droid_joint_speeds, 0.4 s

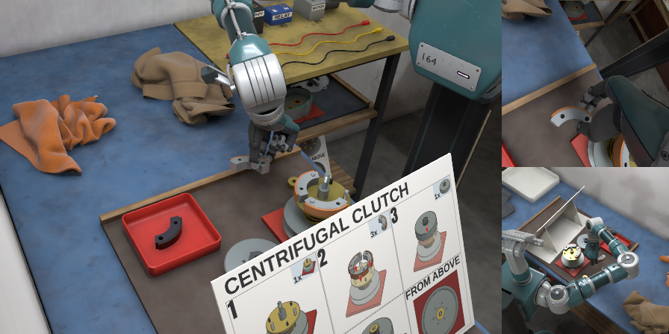R joints 94 37 -99 97 109 -101 -135, 469 -123 112, 21 5 -98, -94 -27 -21, 16, tips 15 31 124, 24 61 126, 6 62 125, -10 41 58, -21 41 53. Torso joints 630. Base. Camera 1017 378 743, -54 -52 -66, -73 68 6

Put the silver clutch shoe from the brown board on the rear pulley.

[0.24, -0.23, 0.17, 0.07, 0.52, 0.38, 1.57, 0.99, 0.000, 0.000, 0.000, 0.000, 0.000, 0.000, 0.000, 0.000, 0.000, -0.002, 0.002, -0.001, -0.001, 0.002, -0.004, 0.003, 0.000, 0.000, 0.000]
